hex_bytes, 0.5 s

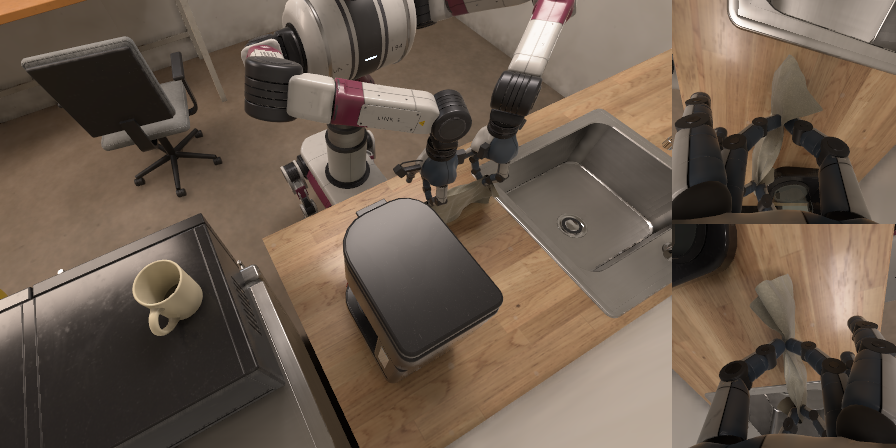R 192 676 466, 4 100 -9, -27 9 96, 0, tips 0 -7 145, 23 77 145, 0 9 146, -23 77 145. L 327 676 522, 4 100 -8, 60 -9 -80, 0, tips 0 9 145, 23 -86 142, 0 -9 146, -23 -78 145. Camera 1723, -4 86 51, 100 5 0

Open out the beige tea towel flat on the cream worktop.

86CAA79DD9077C989EFFF8008008008008008008008008008008008008A05699E06FE7C76F8FFF800800800800800800800800800800800800
